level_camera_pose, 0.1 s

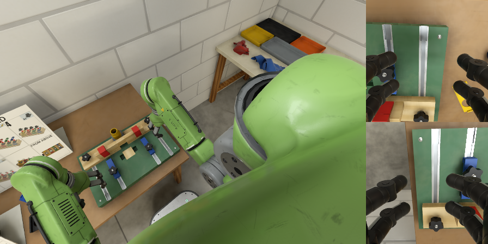R -83 634 335, 0 100 0, -79 0 -61, 43, tips 18 -29 146, 18 30 147, -18 30 147, -18 -29 146. L -354 657 84, 0 100 0, -79 0 -62, 67, tips 18 41 146, 18 -42 147, -18 -42 146, -18 41 146. Base. Camera 818, 0 86 50, 100 0 0
R479659334500600500421500439043t500500500i500500500m500500500r500500500 L412664271500600500421500438067t500500500i500500500m500500500r500500500 B500500500

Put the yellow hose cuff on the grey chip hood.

Rt500499500m500500499 L414661268500600500421500438068
